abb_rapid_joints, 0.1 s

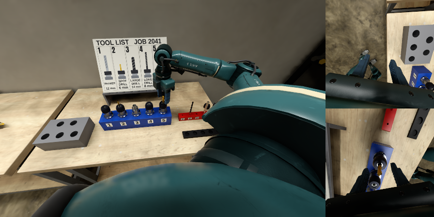R joints 64 67 -58 112 -96 101 138, 413 -326 982, 0 0 -100, -99 11 0, 54. L joints 90 49 -77 93 -89 103 -97, 493 266 1052, 0 0 -100, 64 -77 0, 50. Torso joints 410. Base. Head -40 46. Camera 91 -52 1339, 53 -45 -72, -64 -76 0
T_ROB_R: MoveAbsJ [64.4,66.9,-58.4,111.8,-96.4,100.7,138.2], vmax, fine, tool0;
T_ROB_R: g_MoveTo 54.1;
T_ROB_L: MoveAbsJ [90.3,49.4,-76.9,92.6,-89.3,103.3,-96.7], vmax, fine, tool0;
T_ROB_L: g_MoveTo 49.9;
Set_torso [410.1];
Set_base [0.0,0.0,0.0];
Set_head [-40.1,45.7];

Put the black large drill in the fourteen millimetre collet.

T_ROB_R: MoveAbsJ [67.6,66.6,-56.8,111.6,-93.8,104.6,129.6], vmax, fine, tool0;
